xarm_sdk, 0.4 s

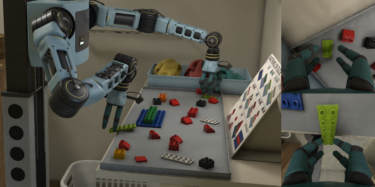R 253 -142 27, -21 -2 -98, 9 -100 0, 25, tips 19 -21 131, 19 20 131, -19 21 131, -19 -20 131. L 602 356 50, 0 0 -100, -45 -90 0, 46, tips 18 31 131, 19 -31 131, -19 -31 131, -19 31 131. Base. Camera 552 -1675 559, -12 96 -26, 99 13 3
right.set_servo_cartesian([252.8, -142.2, 27.4, -179.8, 12.2, 5.2])
right.set_gripper_position(191)
right.move_thumb(18.6, -20.8, 131.4)
right.move_index(18.6, 20.5, 131.2)
right.move_middle(-18.6, 20.6, 130.9)
right.move_ring(-18.6, -20.2, 131.0)
left.set_servo_cartesian([601.8, 355.6, 50.1, -180.0, 0.2, -26.5])
left.set_gripper_position(351)
left.move_thumb(18.3, 31.3, 131.1)
left.move_index(18.6, -30.9, 130.8)
left.move_middle(-18.6, -30.7, 131.1)
left.move_ring(-18.6, 30.7, 131.4)
base.move(0.0, 0.0, 0.0)

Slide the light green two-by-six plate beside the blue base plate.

right.set_servo_cartesian([255.1, -141.8, 32.8, -179.9, 12.2, 5.2])
right.set_gripper_position(192)
right.move_thumb(18.6, -21.0, 131.5)
right.move_index(18.6, 20.5, 131.3)
right.move_middle(-18.6, 20.2, 131.0)
right.move_ring(-18.6, -20.3, 130.8)
left.set_servo_cartesian([601.9, 355.6, 50.1, -180.0, 0.2, -26.5])
left.set_gripper_position(348)
left.move_thumb(18.3, 31.6, 130.9)
left.move_index(18.6, -31.0, 130.8)
left.move_middle(-18.6, -30.8, 131.0)
left.move_ring(-18.6, 30.8, 131.3)
base.move(-0.1, 0.0, 0.0)
